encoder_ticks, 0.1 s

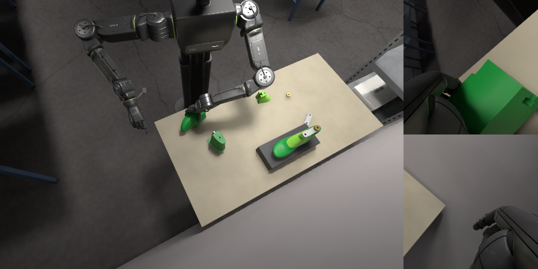R joints 98 103 -116 129 44 -25 40, 441 -366 229, 33 7 -94, 92 19 34, 61, tips 13 -10 103, 13 89 104, 5 37 62, -8 34 56, -18 33 50. L joints 68 10 -103 96 80 -52 -70, 355 -105 56, 36 -11 -93, 81 53 25, 56, tips 13 -7 104, 18 -76 105, 4 -76 105, -10 -75 102, -23 -79 90. Torso joints 843. Base. Camera 864 -206 1099, -35 11 -93, 22 98 3
3165,3216,728,3512,2544,1766,2502,61,13,-10,103,13,89,104,5,37,62,-8,34,56,-18,33,50,2819,2166,873,3137,2955,1456,1255,56,13,-7,104,18,-76,105,4,-76,105,-10,-75,102,-23,-79,90,843,0,0,2048

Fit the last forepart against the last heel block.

3165,3215,728,3512,2544,1766,2502,61,12,-10,104,13,89,104,5,36,63,-8,34,56,-18,32,50,2848,2138,844,3136,2924,1419,1205,42,13,-38,98,17,-60,105,4,-68,105,-10,-71,102,-23,-78,91,843,0,0,2048
